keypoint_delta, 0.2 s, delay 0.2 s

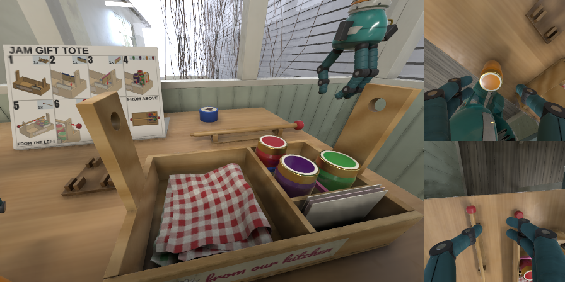R 306 66 371, 0 100 0, 17 0 -99, 41, tips 0 -29 145, 12 28 147, -12 28 147. L -223 104 41, 9 99 -8, 64 1 77, 74, tips 0 46 145, 12 -45 146, -12 -45 146. Base. Head -10 30. Camera 228, 0 50 87, 100 0 0

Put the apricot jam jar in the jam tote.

R500500500500500500500500500t500500500i500500500m500499500 L500506496499499497505500504t500499500i500501500m500500500 B500500500 E500500
